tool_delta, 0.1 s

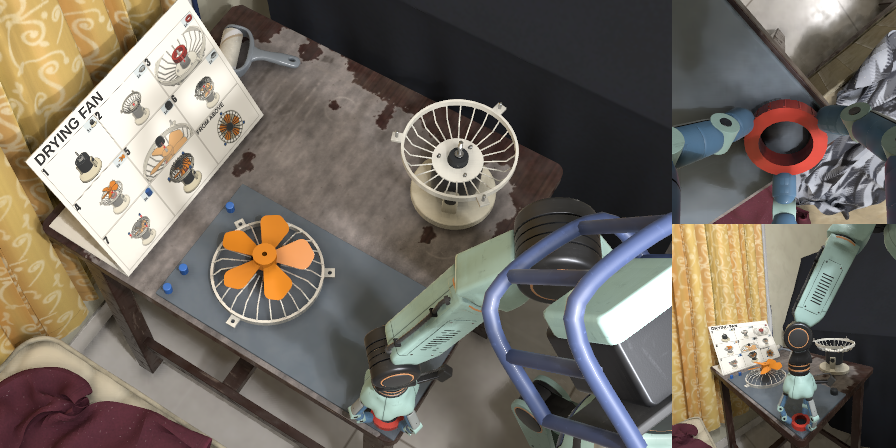R 58 1637 536, 0 100 0, -25 0 -97, 49, tips 0 -31 146, 29 16 146, -28 17 146. Base. Camera 1664, -2 88 48, 100 2 0

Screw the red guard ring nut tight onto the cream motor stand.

R499496462500500499485t500513496i484491494m516491494 B500500500
